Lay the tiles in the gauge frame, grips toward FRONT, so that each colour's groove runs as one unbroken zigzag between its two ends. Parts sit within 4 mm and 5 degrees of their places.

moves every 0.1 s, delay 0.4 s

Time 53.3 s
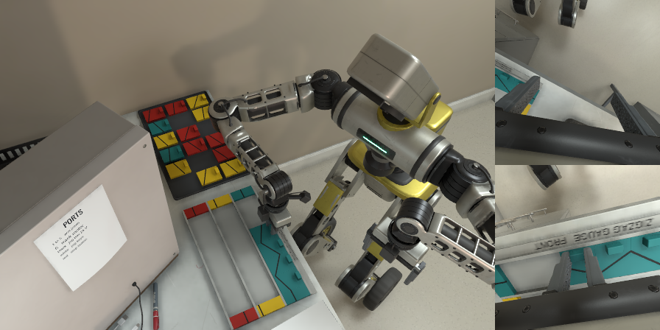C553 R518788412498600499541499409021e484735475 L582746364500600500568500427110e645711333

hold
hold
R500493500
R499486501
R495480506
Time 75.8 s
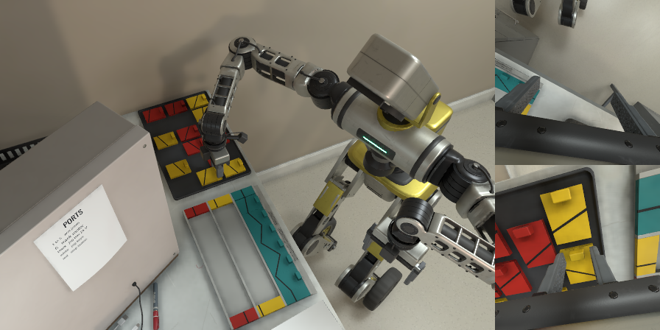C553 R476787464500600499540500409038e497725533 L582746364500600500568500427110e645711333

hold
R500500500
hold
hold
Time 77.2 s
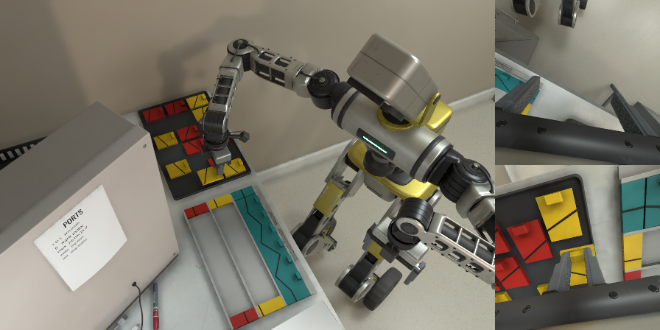C553 R478781460499600499540500408021e495726530 L582746364500600500568500427110e645711333

R519500454499500501500e488507453
R519500454498500502500
R519499454
R519500455499500502500
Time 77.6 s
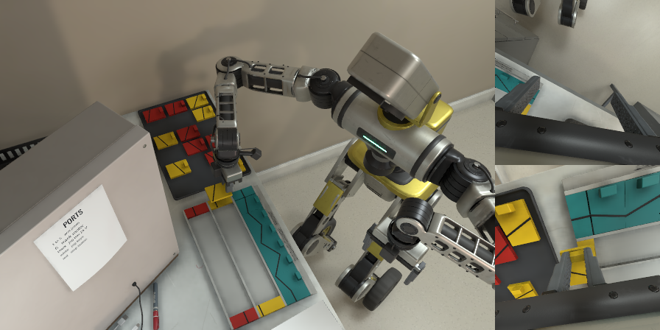C553 R486779440496600499540500408021e487730513 L582746364500600500568500427110e645710333

R519500454499500502500
R520499454499500502500
R520500454
R519500453498500502500e511497453
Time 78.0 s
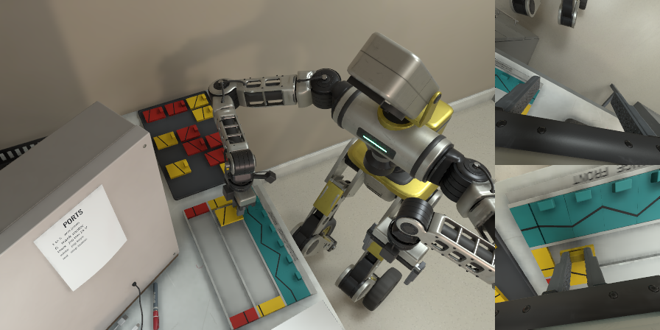C553 R494779420494600497540500408021e483734491 L582746364500600500568500427110e645710333

R519500453
R519499454499500501500
R519500456499500502500
R516502462
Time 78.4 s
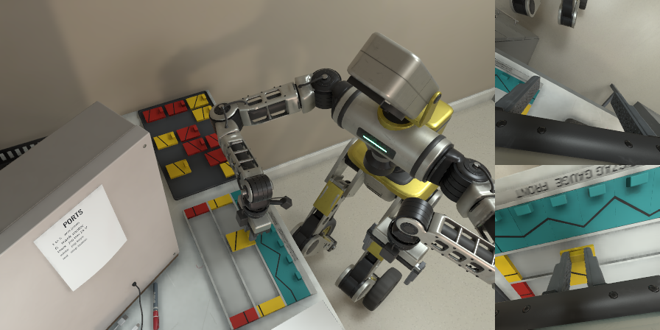C553 R503779399492600497540500408021e485736469 L582746364500600500568500427110e645710333

R513504469
R508505479498500501500
R505505487
R502503494
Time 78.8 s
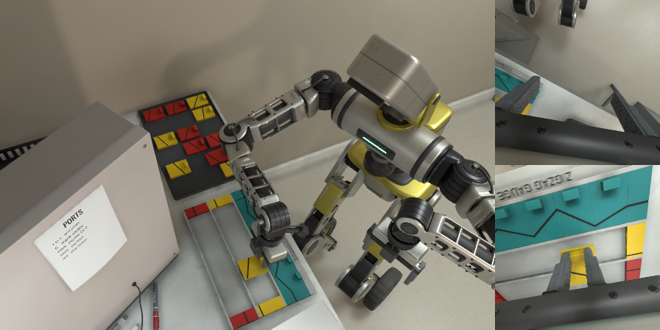C553 R511779379489599496540500408021e493734449 L582746364500600500568500427110e644711333

hold
R500500500
hold
R500501500
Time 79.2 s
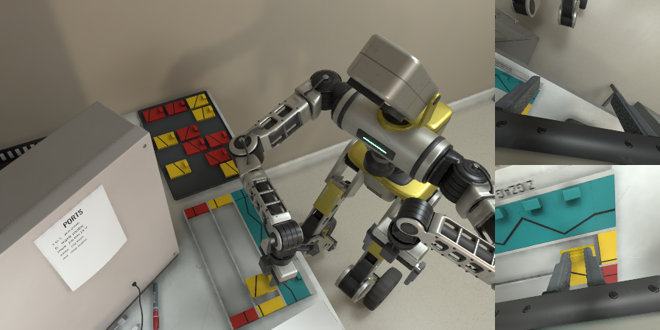C553 R515781369488599494540499408021e499734440 L582746364500600500568500427110e644711333

R501506500500499500500
R501512500500499501500
R501512500
R502509499
R505505497
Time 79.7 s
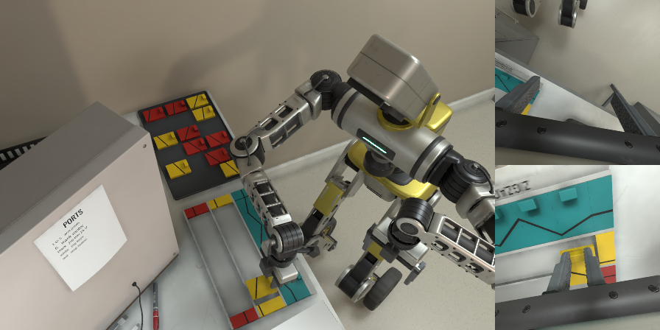C553 R516782368488599494540499408021e500735440 L582746364500600500568500427110e644711333

R508502496501500499500
R506501497502500496500
R503501499503499493500
R502501499503500491500e501499499
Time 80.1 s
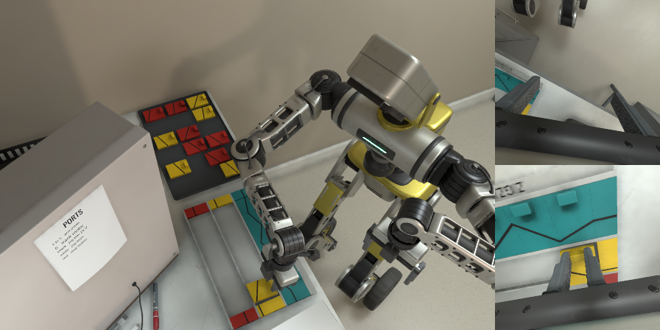C553 R516786368487599494541499409021e500737440 L582746364500600500568500427110e644711333

R502502499502500492500e501499499
R501502500501500495500
R501502500
hold
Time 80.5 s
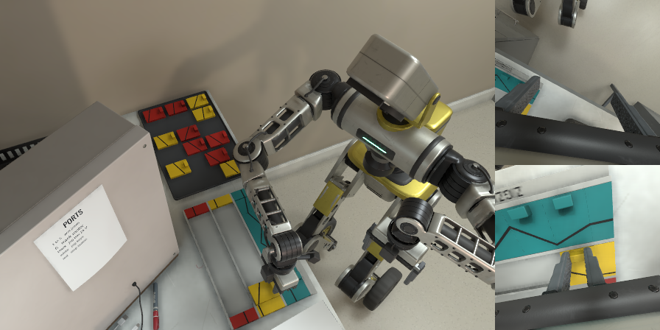C553 R517787367493600497541500409021e502737438 L582746364500600500568500427110e644711333

hold
R501501500500500500517
hold
hold
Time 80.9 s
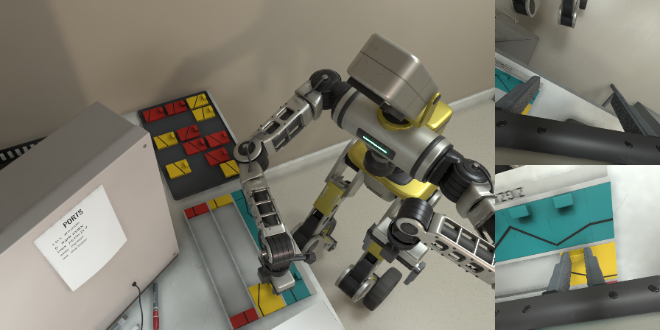C553 R517788367499600499541499409021e502737438 L582746364500600500568500427110e645711333

hold
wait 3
R500493500
R499486501
R494480508
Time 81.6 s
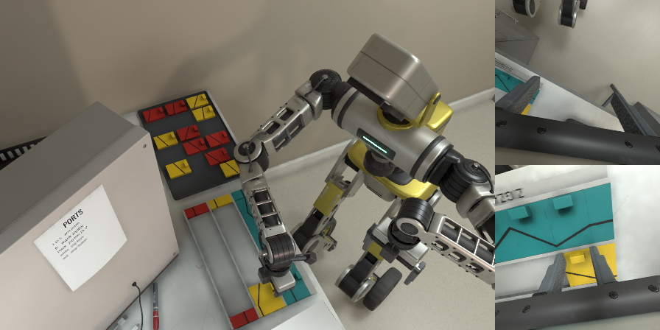C553 R517788367499600499541499409038e502737438 L582746364500600500568500427110e645711333

R489478518
R482483530
R476490540
R473497545501500499500
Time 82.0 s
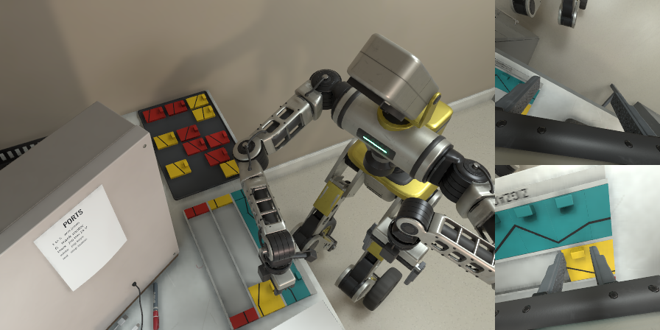C553 R517784368499600499541499409038e502736438 L582746364500600500568500427110e645711333

R473500546e478500546
R473501547
R473501547
R472501546
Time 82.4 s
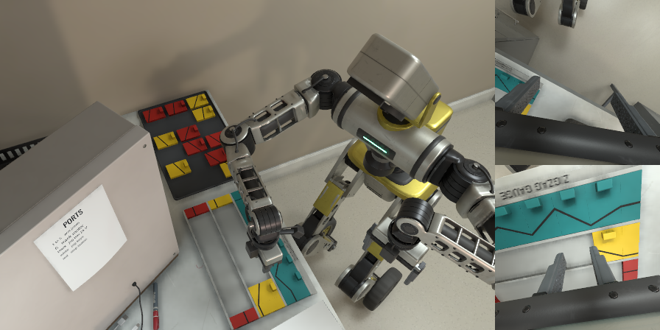C553 R508777382499600498541499409038e493734450 L582746364500600500568500427110e645711333

R471501545
R472501545
R473500545
R473500545
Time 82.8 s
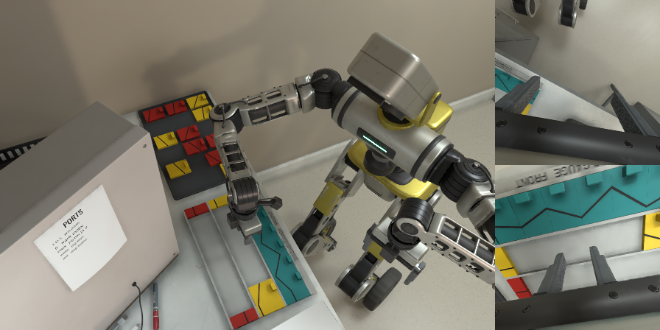C553 R496778403499600499541499409038e485735471 L582746364500600500568500427110e645710333

R473500545
R473500546
R473500546
R473501545
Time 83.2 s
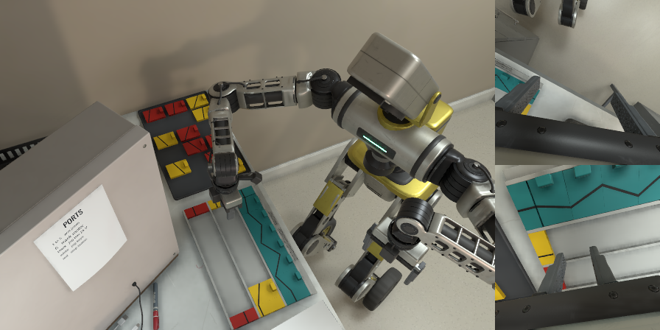C553 R484778423499600499541499409038e483734492 L582746364500600500568500427110e645711333

R473501545
R473500545
R472499546
R472499546
